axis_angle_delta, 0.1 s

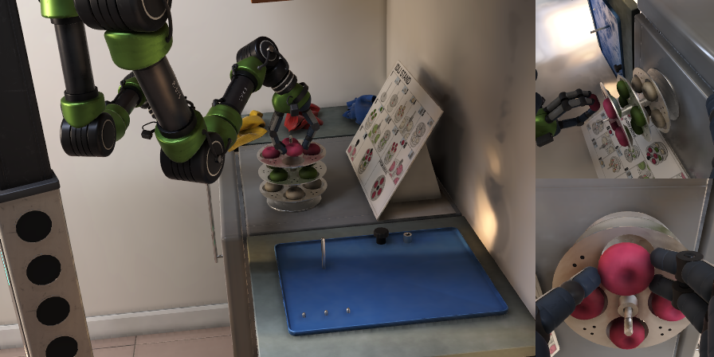R 518 67 1025, 0 -1 -100, -95 31 0, 37, tips 0 -27 145, 12 28 146, -12 26 146. L 345 299 985, 18 -92 -35, 30 39 -87, 126, tips 0 75 145, 12 -74 147, -12 -74 147. Base. Camera -230 -1378 1704, 38 82 -42, 89 -45 -7

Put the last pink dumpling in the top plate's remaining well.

right position: 0.1 1.0 -1.3; rotation: -0.05 -0.08 1.00 0.4; gripper: 2.2; thumb: 0.0 0.4 -0.1; index: 0.0 -0.3 0.0; middle: 0.0 -0.2 -0.1
left position: 0.0 0.0 0.0; rotation: 0.06 -0.99 -0.11 0.1
base: 0.0 0.0 0.0
